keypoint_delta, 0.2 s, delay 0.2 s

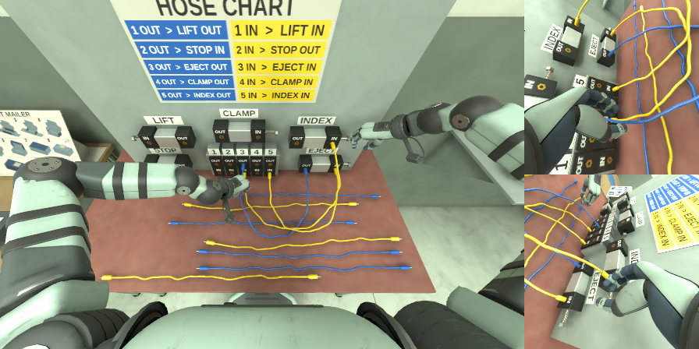R 321 446 434, 6 96 28, -91 -5 40, 21, tips 13 23 104, 20 56 106, 5 56 105, -8 33 56. L -80 600 349, -10 97 23, -74 8 -66, 21, tips 12 -22 105, 20 -56 105, 5 -56 105, -8 -34 55. Base. Head 0 54. Camera 1545, 0 81 58, 100 0 0

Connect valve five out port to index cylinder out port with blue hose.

R523522501506503473512502499t501501500i500500500m500500500r500500500 L476499502507503486489503491t500500500i500500500m500499500r500500500 B500500500
